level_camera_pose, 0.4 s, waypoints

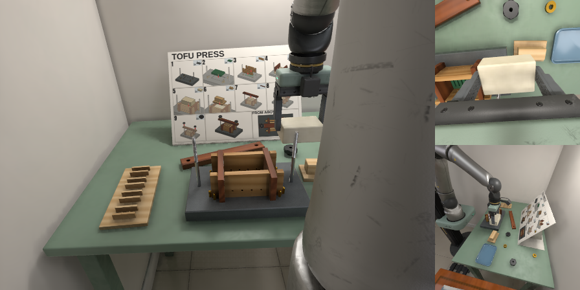R 172 247 506, 1 100 0, 100 -1 0, 88. Base. Camera 1156, -3 50 87, 100 6 0
R543562376501600500600499500088 B500500500

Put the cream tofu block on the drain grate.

R512562372501600500600499500086
